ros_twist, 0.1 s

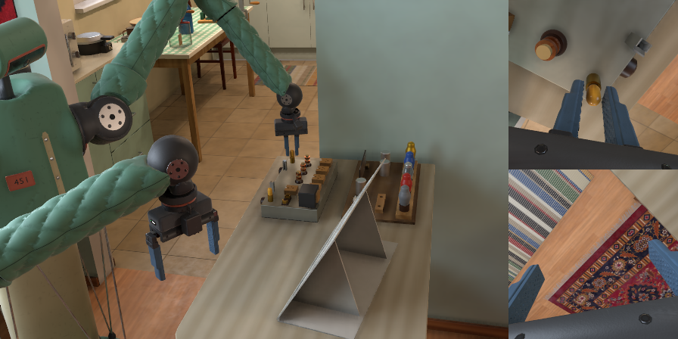R 797 68 330, 0 0 -100, 0 100 0, 110. L 176 863 87, -1 0 -100, -61 -80 1, 21. Base. Camera 1647 -378 972, -73 53 -44, 62 78 -8

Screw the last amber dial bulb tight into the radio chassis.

right_twist: {linear: {x: 0.000, y: 0.000, z: 0.000}, angular: {x: 0.00, y: 0.00, z: 0.00}}
right_gripper: {position: 0.110}
left_twist: {linear: {x: -0.006, y: -0.003, z: 0.000}, angular: {x: 0.07, y: -0.02, z: 2.08}}
left_gripper: {position: 0.021}
cmd_vel: {linear: {x: 0.000, y: 0.000}, angular: {z: 0.00}}
